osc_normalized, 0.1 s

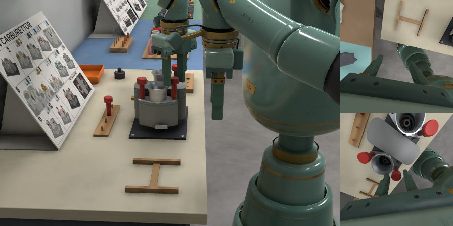R 342 -39 151, 0 0 -100, -88 -48 0, 36. L 325 246 193, 0 0 -100, -28 -96 0, 72. Base. Camera 590 1008 529, -20 -89 -40, -98 22 -1

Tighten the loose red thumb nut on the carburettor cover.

[-0.002, -0.003, 0.003, 0.000, -0.002, 0.320, 0.34, 0.000, 0.000, 0.000, 0.000, 0.000, 0.000, -0.31, 0.000, 0.000, 0.000]
